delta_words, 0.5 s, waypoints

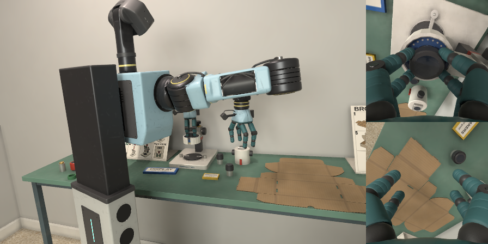R 218 303 1001, 0 100 0, -35 -1 94, 74, tips 18 -45 131, 19 45 131, -19 46 131, -19 -45 131. L 20 326 1289, 0 100 0, 9 0 100, 32, tips 19 24 130, 19 -25 131, -19 -25 131, -19 24 131. Base. Camera 1262, -1 20 98, 100 7 0

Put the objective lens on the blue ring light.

R right 0 close 1t500500500i500500500m500500500r500500500 L down 4 tipaway 0 close 15t500497500i500505499m500505499r500495499 B500500500
